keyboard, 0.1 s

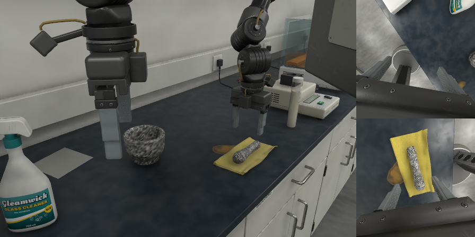R 212 387 831, -1 100 0, 76 0 -65, 74. L -90 187 396, 0 100 0, -4 0 100, 110. Camera 1293, -1 39 92, 100 1 0

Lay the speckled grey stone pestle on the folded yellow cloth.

R> r10
